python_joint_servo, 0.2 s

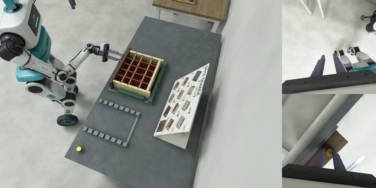R joints 27 1 -49 77 -68 -78 141, 634 -149 51, 86 -51 0, 29 48 83, 29. L joints -39 110 61 125 115 -97 47, 331 301 196, 0 0 -100, -9 -100 0, 34. Torso joints 354. Base. Camera 624 -1028 1021, 9 50 -86, 99 -17 0
right.servo_j([0.474, 0.025, -0.860, 1.346, -1.184, -1.361, 2.469])
right.gripper.move(0.029)
left.servo_j([-0.672, 1.925, 1.064, 2.180, 2.006, -1.691, 0.825])
left.gripper.move(0.034)
torso.move(0.354)
base.move(0.000, 0.000, 0.000)

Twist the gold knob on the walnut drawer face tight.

right.gripper.move(0.045)
